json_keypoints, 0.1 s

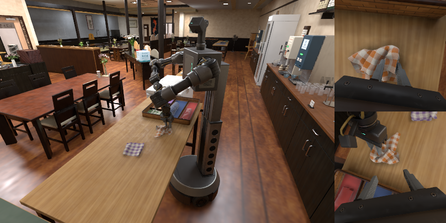R 347 -138 160, 0 50 -87, 100 0 0, 71. L 291 5 51, -16 -19 -97, -76 65 0, 30. Base. Camera 533 1261 841, -16 -88 -45, -98 18 0
{"right": {"points": [347.0, -197.6, 263.6, 301.6, -137.9, 159.6, 392.4, -137.8, 159.6]}, "left": {"points": [310.6, 27.0, 167.1, 272.3, 21.0, 50.8, 310.6, -11.5, 50.7]}, "base": [0.0, 0.0, 0.000]}

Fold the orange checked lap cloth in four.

{"left": {"points": [311.8, 28.0, 182.6, 273.6, 21.9, 66.2, 312.0, -10.5, 66.2]}}
